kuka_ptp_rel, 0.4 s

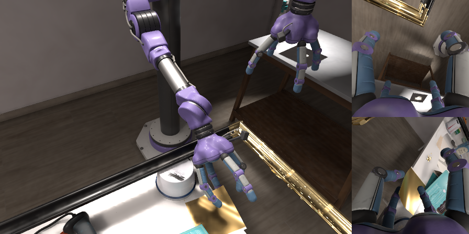R joints 53 2 23 13 -31 92, 939 -282 819, 76 1 -65, 1 -100 0, 61, tips 0 -35 179, 110 0 179, 0 46 187, -50 0 188. L joints 71 -18 35 46 -138 134, 761 36 1058, 0 0 -100, -41 -91 0, 195, tips 0 110 179, 110 0 179, 0 -110 179, -110 0 179. Camera 1223 -617 1493, -65 36 -67, 48 87 -1

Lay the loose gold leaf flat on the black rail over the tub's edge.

R: PTP_REL {A1 5.09, A2 0.36, A3 -7.76, A4 0.99, A5 -2.20, A6 -0.05}
R: GRIP(43.0)
R: SET_middle({middle_x 0.0, middle_y -14.7, middle_z -2.7})
R: SET_ring({ring_x 14.3, ring_y 0.0, ring_z -2.8})
